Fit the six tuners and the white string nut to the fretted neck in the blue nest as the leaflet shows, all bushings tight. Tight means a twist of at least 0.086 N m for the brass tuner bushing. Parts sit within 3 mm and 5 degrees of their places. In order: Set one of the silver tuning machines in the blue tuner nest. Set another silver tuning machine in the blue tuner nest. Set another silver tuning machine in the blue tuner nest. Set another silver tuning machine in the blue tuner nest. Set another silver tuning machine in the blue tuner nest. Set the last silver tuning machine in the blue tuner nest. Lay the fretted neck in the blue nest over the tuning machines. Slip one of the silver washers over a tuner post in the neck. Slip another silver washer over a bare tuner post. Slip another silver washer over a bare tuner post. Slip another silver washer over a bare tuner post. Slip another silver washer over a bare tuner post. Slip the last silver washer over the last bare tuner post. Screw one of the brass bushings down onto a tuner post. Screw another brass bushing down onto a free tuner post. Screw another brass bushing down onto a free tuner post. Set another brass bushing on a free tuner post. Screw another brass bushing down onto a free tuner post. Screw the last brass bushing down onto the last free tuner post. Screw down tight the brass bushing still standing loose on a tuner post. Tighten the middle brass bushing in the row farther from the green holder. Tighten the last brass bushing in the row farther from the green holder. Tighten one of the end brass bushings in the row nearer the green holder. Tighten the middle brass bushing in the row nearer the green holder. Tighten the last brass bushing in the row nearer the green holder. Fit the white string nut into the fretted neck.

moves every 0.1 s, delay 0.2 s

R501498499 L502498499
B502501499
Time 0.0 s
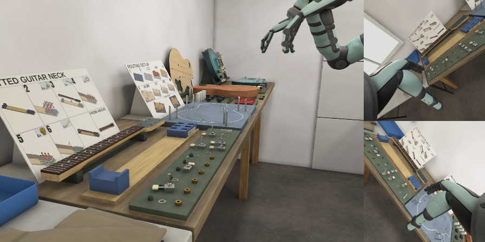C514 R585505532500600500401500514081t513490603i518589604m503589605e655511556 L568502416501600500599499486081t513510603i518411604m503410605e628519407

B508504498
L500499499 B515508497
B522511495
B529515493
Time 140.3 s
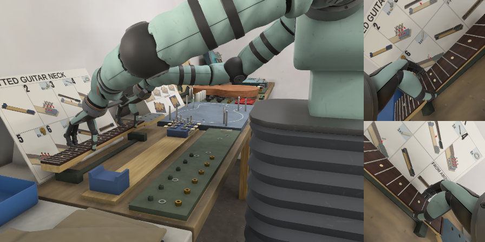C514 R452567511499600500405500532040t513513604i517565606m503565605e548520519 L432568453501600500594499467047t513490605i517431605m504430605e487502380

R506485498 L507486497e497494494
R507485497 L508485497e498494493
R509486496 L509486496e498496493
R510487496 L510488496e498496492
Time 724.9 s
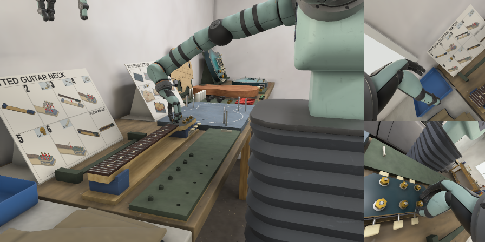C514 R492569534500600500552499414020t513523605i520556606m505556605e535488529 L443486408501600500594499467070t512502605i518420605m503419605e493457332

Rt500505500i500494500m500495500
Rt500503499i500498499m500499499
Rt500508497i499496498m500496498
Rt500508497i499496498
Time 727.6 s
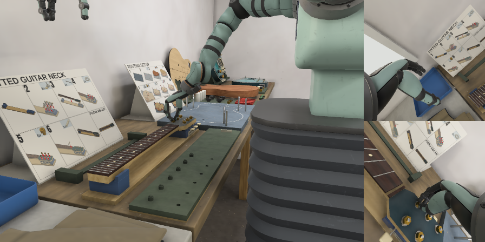C514 R491568534498600499406499535000t509535603i520545604m505547604e554465549 L444486409501600500594499467070t512502605i518420605m503419605e493456332

R500503498500549499500m500497499
R500503499500549499500t504503500m500497499
R501503499500549499500t504501500i500499499m500499499
R501503499501545499500t504499501i501500500e473509475
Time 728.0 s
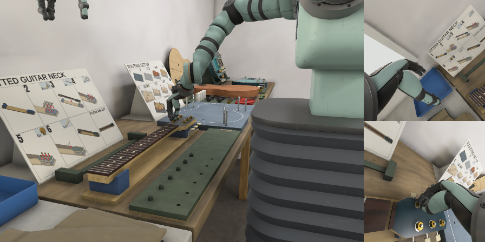C514 R492568535499600499456500590000t509536603i519545605m505547605e546471544 L443486408501600500594499467070t512502605i518420605m503419605e493457332

R502506496500532498500i500501500m500500499e470496470
R502506497500522499500t503497501m500500501e460476453
R501504500500517500500e463473449
R500503501501510500500t502496501m500499500e480491469
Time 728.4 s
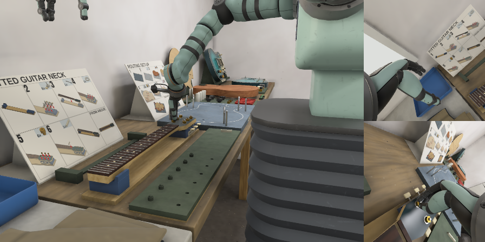C514 R492568534499600500507500600000t511537602i520547605m505548605e533466530 L444486408501600500594499467070t512502605i518420605m503419605e493457332

Rt502498501i500499500e493502489
hold
Rm500499499
Rt502499501
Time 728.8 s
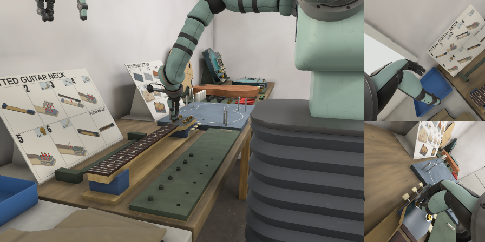C514 R492568534499600501516499599000t511536602i520546605m505547605e528462522 L443487408501600500594499467070t512502605i518420605m503419605e493457332

R500502500t502496501i500502500m500502500
R500501500t502490502i500507501m500506501
Rt502486502i500509501m500508501
Rt502485502i501510501m500507501
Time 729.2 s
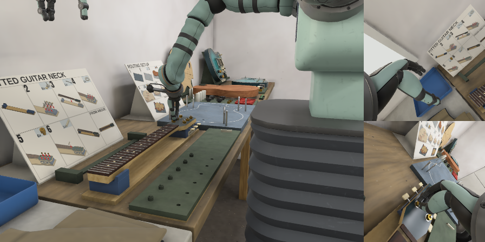C514 R492568534499600501516499599000t511536602i520547605m505549605e528462522 L443486408501600500594499467070t512502605i518420605m503419605e493457332

Rt502484502i500506500m500504500
Rt501490501i500502500
Rt500498501
Rt500502500
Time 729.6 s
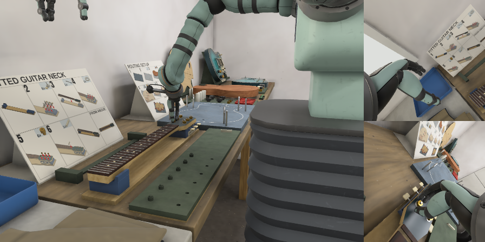C514 R492568534500600501516499599023t513521604i520557605m505556605e528462522 L443486408501600500594499467070t512502605i518420605m503419605e493457332

hold
hold
R501499502
hold
hold
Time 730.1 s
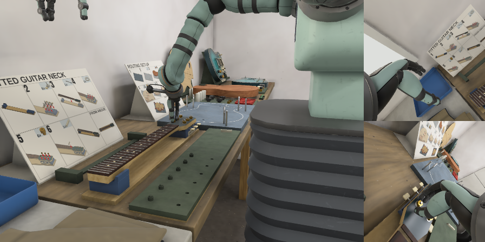C514 R492568534499600501515499599021t513522604i520556606m505556605e528462522 L443486408501600500594499467070t512502605i518420605m503419605e493457332

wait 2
R501499500500499500500
R501500500499492500500e503503506
R501501500499485500500e508505514
R502501501500480500500e512506519
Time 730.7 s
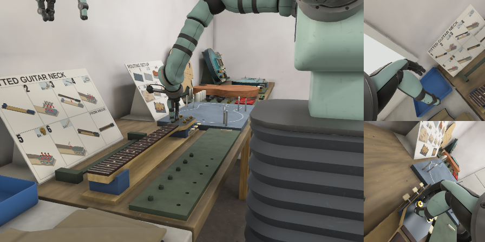C514 R491568534500600501513499599021t513522604i520556606m505556605e529462523 L443486408501600500594499467070t512502605i518420605m503419605e493457332

R502500501500476501500e517507525
R502499500500468501500e526511534
R502500500500461500500e536516540
R501499501499459501500e539515537
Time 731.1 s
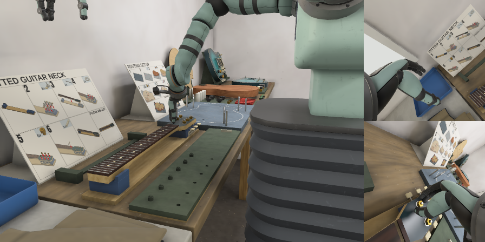C514 R491569534500600500472500596021t513522604i520556606m505556605e537465535 L443487408501600500594499467070t512502605i518420605m503419605e493457332

R501498502499458501500e533506528
R502499501500457501500e526500520
R501499500500457501500e522496515
R501498500499457501500e518494511
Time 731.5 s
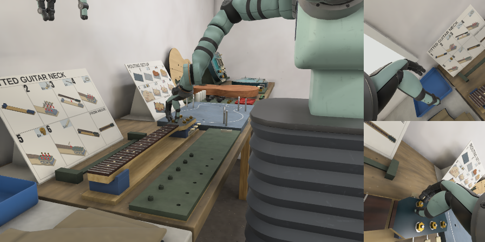C514 R491569535500600500425500566021t513522604i520556606m505556605e551468547 L443487409501600500594499467070t512502605i518420605m503419605e493457332

R502499500499457500500
R502499500499457500500
R501498500499458500500
R501498500499458500500
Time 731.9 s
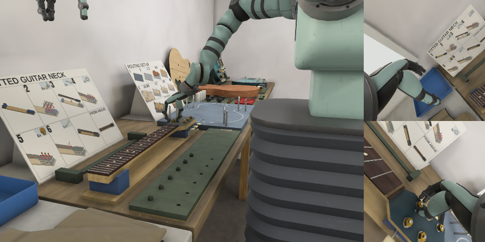C514 R491569534500600500400499506021t513522604i520556606m505556605e557466551 L443486408501600500594499467070t512502605i518420605m503419605e493457332

R501499500499457500500
R502499500500457500500e498517499
R502498500500458500500
R501498500500458500500
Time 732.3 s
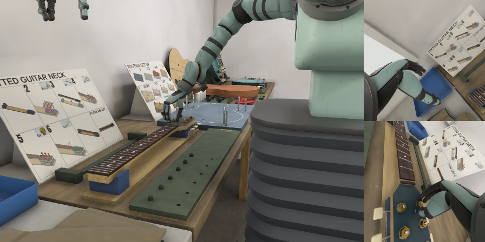C514 R491569534499600500417499444021t513522604i520556606m505556605e558470552 L443486409501600500594499467070t512502605i518420605m503419605e493457332

R500498500500457500500
R501499499500458499500
R501499499500459499500
R500498499500465500500
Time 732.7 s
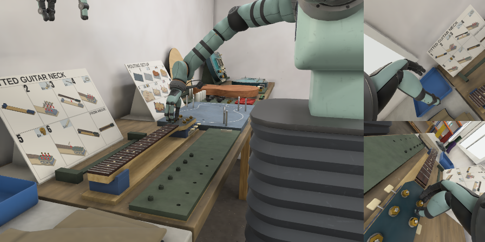C514 R492569534499600500469500405021t513522604i520556606m505556605e550478546 L443486409501600500594499467070t512502605i518420605m503419605e493457332

R500498498500475500500
R501498499500486499500
R501498499
hold
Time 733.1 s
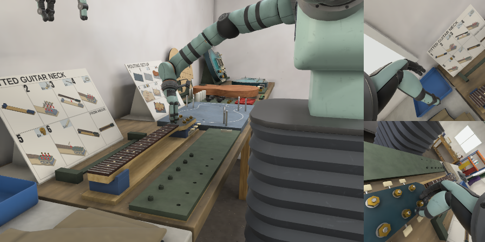C514 R492569534500600499514499401021t513522604i520556606m505556605e542483538 L443486408501600500594499467070t512502605i518420605m503419605e493457332

Rt499502500i500496500m500497500
Rt499505500i500494500m500495500
Ri500494500m500495500
Rt500504500i500494500m500495500
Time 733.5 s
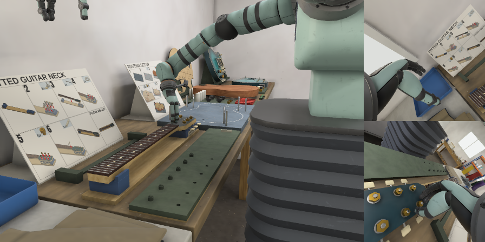C514 R492569534501600499516499401019t513523604i520555606m505555605e541483538 L443486408501600500594499467070t512502605i518420605m503419605e493457332

Rt500504500m500496500
Ri500498500m500499500
Rt501504499i499497499m500499499
Rt501508497i499495498m500497498
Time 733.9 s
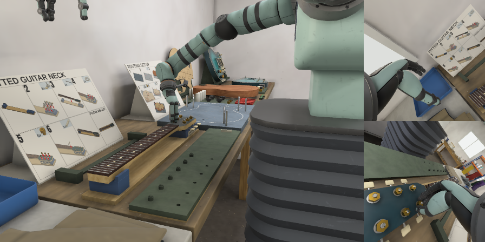C514 R492569534501600499516499401009t512527605i520549606m505550606e541483538 L443486408501600500594499467070t512502605i518420605m503419605e493457332

Rt501510496m500496497
Rt500507497m500497498
Rt500508498i499495499m500496499
hold
hold
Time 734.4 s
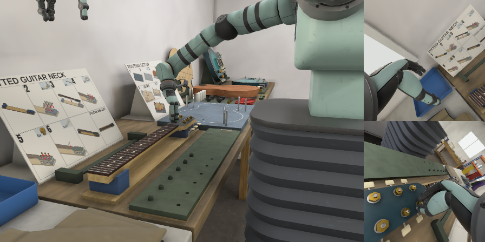C514 R492569534501600499516499401005t513530604i520547605m506548604e541483538 L443486409501600500594499467070t512502605i518420605m503419605e493457332

hold
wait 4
R501498499500511500500
R501498499500524500500
R502498499500535501500t500507498i499496498m499496498
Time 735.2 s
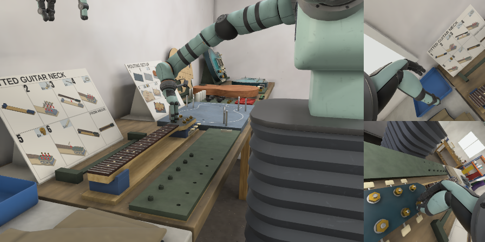C514 R492569534501600499509499400004t513530604i520546606m506548605e543482539 L443486408501600500594499467070t512502605i518420605m503419605e493457332

R502498499500543501500e528482524
R501498500500547500500
R501498500500548500500t502510497m500495498
R501498499499548501500t502511497i499496499m500494498
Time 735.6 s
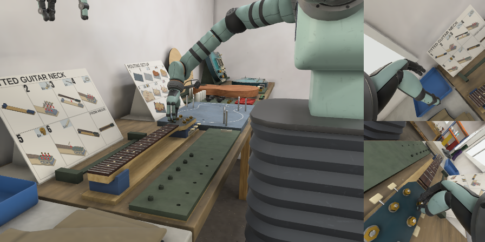C514 R491569534501600500449500414004t511530604i520545605m505548604e554475549 L444486409501600500594499467070t512502605i518420605m503419605e493457332

R500498499499548501500
R500498499500548500500
R501498499500548500500t503509497i499497499m500495498
R501498499500547500500t503506498i500498499m500496498
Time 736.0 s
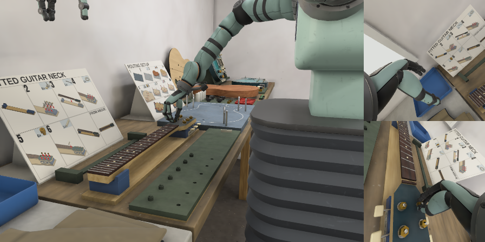C514 R491569534500600499402499480003t511530604i520545605m505547605e558467552 L443486409501600500594499467070t512502605i518420605m503419605e493457332

R500498500500547500500t503504499i500499500m500497498
R500499500501548500500t503503499i500499500e488510493
R501499499501546499500t502503499i499500500m500499499e486513491
R502499498500538499500e484509489
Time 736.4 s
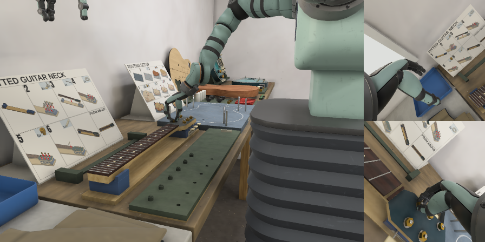C514 R491569534499600499410499543005t512529604i520546606m505546604e553467549 L443486408501600500594499467070t512502605i518420605m503419605e493457332

R501499499500528500500m500499500e484506489
R500499499501515500500t501506498i499496498m500498499e490504493
Rt501508498i499495498m500497499
Rt501509497m500496498
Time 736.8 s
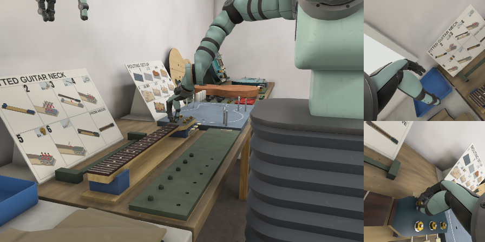C514 R491569534499600500436500577005t512529604i520547606m505548605e548469545 L443487408501600500594499467070t512502605i518420605m503419605e493457332

R501499499500500500500t502507498i499497499m500497499
Rm500496499
R501499499500502500500
R500499500500512500500i499496499
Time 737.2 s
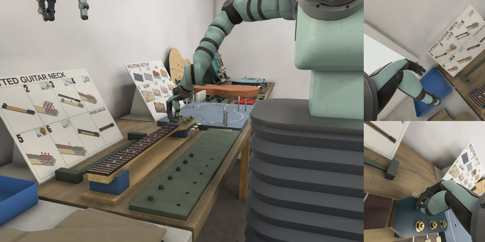C514 R491569534499600500437499577005t512530604i520546605m505548605e548469545 L443486409501600500594499467070t512502605i518420605m503419605e493457332

R500499500499523500500
R500499499500535500500e481505483
R501499499500542500500e477505478
R501499499500534500500
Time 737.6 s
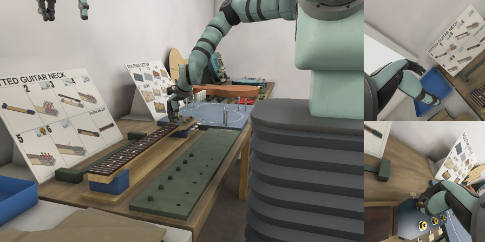C514 R491569535499600500466500594004t512530604i520546606m505547605e543471541 L443486408501600500594499467070t512502605i518420605m503419605e493457332

R501499498500522499500t501506498m500497498
R503502495499516499500t501505499i499497499e473484469
R501500499500512500500e468472460
R499498503t501505499i499496498e483486476
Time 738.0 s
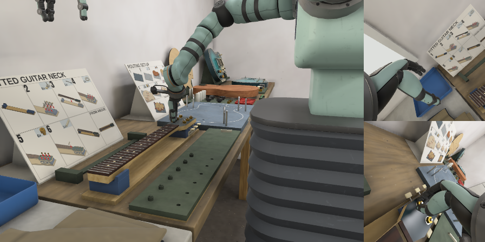C514 R492569534500600499505501600002t513532603i520546606m505547604e534468532 L443486409501600500594499467070t512502605i518420605m503419605e493456332

R499498502
Rt500503499i499496499m500499500
Ri499498499
Ri499497499
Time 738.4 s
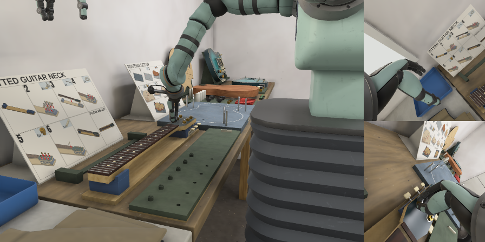C514 R492569534500600500510500600000t514533604i520545605m505546604e530464526 L443486408501600500594499467070t512502605i518420605m503419605e493457332

Rt500501500
Rt500501500i500499500
Ri500500501m500501500
Rt500499500i500501500
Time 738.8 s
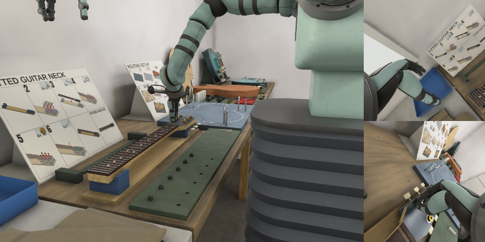C514 R492569534500600500510500600001t513532604i520545605m505546604e530464526 L443486408501600500594499467070t512502605i518420605m503419605e493457332

Rt500499500i500503500m500502500
Rt500497500i500504500m500503500
Rt500496500i500505500m500504500
Rt500493500i500508500m500509500
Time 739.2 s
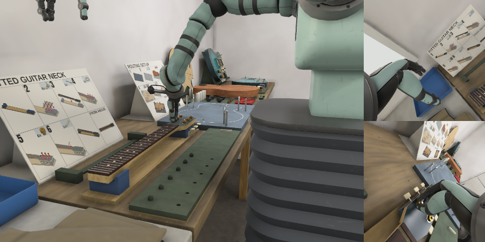C514 R492569534500600500510500600004t513531604i520548605m505548604e530464526 L443486408501600500594499467070t512502605i518420605m503419605e493457332

Rm500507501
Rt500495501
hold
hold
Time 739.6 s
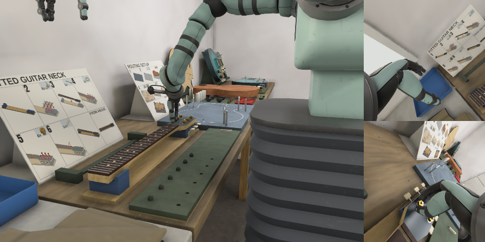C514 R492569534500600500510500600018t513524604i520555605m505556605e530464526 L443486408501600500594499467070t512502605i518420605m503419605e493457332

Rt500499500
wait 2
R502497500500498500500
R501495500500495500500i500501500e505500507
R501493501500490501500e509500513
